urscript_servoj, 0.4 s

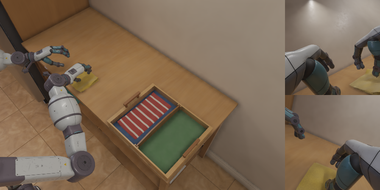R joints 74 23 -63 110 -1 -73 74, 761 98 48, 39 23 -89, 92 -1 40, 50, tips 21 23 154, 30 93 155, 6 93 155. L joints 47 64 -38 113 -62 -8 131, 742 252 85, 63 -46 -62, -61 21 -77, 60, tips 21 -18 153, 30 -98 154, 6 -98 155. Torso joints 406. Base. Camera 370 -826 1114, 41 42 -81, 70 -71 -1
servoj([1.2870, 0.4038, -1.1082, 1.9219, -0.0218, -1.2711, 1.2858]) # right
rq_move(148) # right
set_thumb([0.021, 0.023, 0.154]) # right
set_index([0.030, 0.093, 0.155]) # right
set_middle([0.006, 0.093, 0.155]) # right
servoj([0.8246, 1.1229, -0.6675, 1.9660, -1.0810, -0.1461, 2.2913]) # left
rq_move(126) # left
set_thumb([0.021, -0.018, 0.153]) # left
set_index([0.030, -0.098, 0.154]) # left
set_middle([0.006, -0.098, 0.155]) # left
set_torso([0.406])
set_base([0.000, 0.000, 0.0000])

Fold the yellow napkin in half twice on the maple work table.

servoj([1.2758, 0.4038, -1.1117, 1.9137, -0.0347, -1.2571, 1.2908]) # right
servoj([1.0586, 1.2285, -0.9785, 2.0820, -0.6196, -0.4034, 2.0133]) # left
set_thumb([0.021, -0.017, 0.153]) # left
set_index([0.030, -0.099, 0.154]) # left
set_base([0.000, 0.000, 0.0005])
